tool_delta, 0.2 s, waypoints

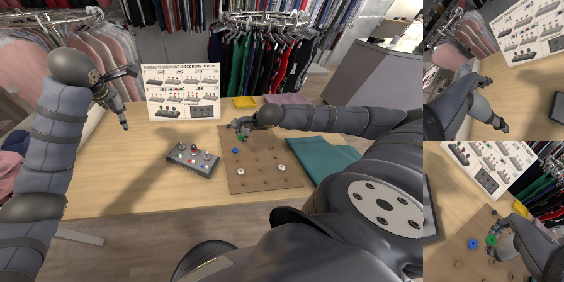R 133 451 432, 0 100 0, -24 0 97, 22, tips 15 29 124, 24 66 125, 6 65 126, -10 42 56, -22 42 51. L -305 306 391, 0 100 0, 47 0 -88, 96, tips 15 12 123, 21 -106 124, 4 -106 125, -13 -107 122, -28 -104 102. Base. Camera 543, 0 74 67, 100 0 0

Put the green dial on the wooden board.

R449485527500500499485t501503500i499498500m499495498r501499501l500500500 L500500500 B501500500
